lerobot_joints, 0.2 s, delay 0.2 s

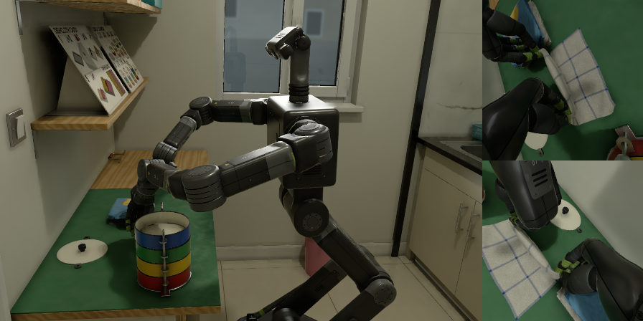R joints 88 37 -108 98 59 -42 55, 511 -86 61, -11 9 -99, 91 42 -7, 0, tips 12 52 119, 21 54 126, 4 58 127, -12 47 122, -28 50 109. L joints 79 23 -91 86 67 -67 -16, 513 63 59, 15 45 -88, -23 88 41, 0, tips 14 -39 125, 21 -51 126, 3 -47 125, -13 -47 121, -28 -49 110. Torso joints 279. Base. Camera 371 1274 700, -13 -94 -31, -99 13 3
{"right_j1.pos": 87.5, "right_j2.pos": 36.6, "right_j3.pos": -107.7, "right_j4.pos": 97.9, "right_j5.pos": 59.0, "right_j6.pos": -41.8, "right_j7.pos": 54.8, "right_grip.pos": 0, "right_thumb_x.pos": 11.6, "right_thumb_y.pos": 51.9, "right_thumb_z.pos": 119.2, "right_index_x.pos": 21.0, "right_index_y.pos": 53.9, "right_index_z.pos": 126.1, "right_middle_x.pos": 4.1, "right_middle_y.pos": 57.7, "right_middle_z.pos": 127.4, "right_ring_x.pos": -12.5, "right_ring_y.pos": 47.1, "right_ring_z.pos": 121.7, "right_little_x.pos": -28.0, "right_little_y.pos": 49.9, "right_little_z.pos": 109.4, "left_j1.pos": 78.8, "left_j2.pos": 22.9, "left_j3.pos": -91.2, "left_j4.pos": 86.3, "left_j5.pos": 67.5, "left_j6.pos": -67.0, "left_j7.pos": -15.9, "left_grip.pos": 0, "left_thumb_x.pos": 14.0, "left_thumb_y.pos": -39.5, "left_thumb_z.pos": 124.7, "left_index_x.pos": 21.3, "left_index_y.pos": -51.2, "left_index_z.pos": 125.9, "left_middle_x.pos": 3.4, "left_middle_y.pos": -46.8, "left_middle_z.pos": 124.8, "left_ring_x.pos": -12.5, "left_ring_y.pos": -46.8, "left_ring_z.pos": 121.2, "left_little_x.pos": -27.6, "left_little_y.pos": -49.0, "left_little_z.pos": 109.6, "t1.pos": 279.1, "forward.pos": 0.0, "left.pos": 0.0, "turn_left.pos": 0.0}

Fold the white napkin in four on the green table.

{"right_j1.pos": 85.9, "right_j2.pos": 37.9, "right_j3.pos": -107.5, "right_j4.pos": 101.7, "right_j5.pos": 53.9, "right_j6.pos": -43.6, "right_j7.pos": 60.4, "right_grip.pos": 0, "right_thumb_x.pos": 18.7, "right_thumb_y.pos": 70.5, "right_thumb_z.pos": 109.0, "right_index_x.pos": 19.9, "right_index_y.pos": 34.1, "right_index_z.pos": 116.9, "right_middle_x.pos": 4.2, "right_middle_y.pos": 45.6, "right_middle_z.pos": 121.0, "right_ring_x.pos": -12.5, "right_ring_y.pos": 47.0, "right_ring_z.pos": 121.7, "right_little_x.pos": -28.0, "right_little_y.pos": 49.8, "right_little_z.pos": 109.4, "left_j1.pos": 78.4, "left_j2.pos": 23.9, "left_j3.pos": -92.7, "left_j4.pos": 88.8, "left_j5.pos": 67.0, "left_j6.pos": -66.0, "left_j7.pos": -15.4, "left_grip.pos": 0, "left_thumb_x.pos": 18.9, "left_thumb_y.pos": -69.8, "left_thumb_z.pos": 110.7, "left_index_x.pos": 19.1, "left_index_y.pos": -32.1, "left_index_z.pos": 117.2, "left_middle_x.pos": 4.7, "left_middle_y.pos": -39.7, "left_middle_z.pos": 120.8, "left_ring_x.pos": -12.5, "left_ring_y.pos": -47.1, "left_ring_z.pos": 121.6, "left_little_x.pos": -27.8, "left_little_y.pos": -49.4, "left_little_z.pos": 109.5, "t1.pos": 280.1, "forward.pos": 0.0, "left.pos": 0.0, "turn_left.pos": 0.0}
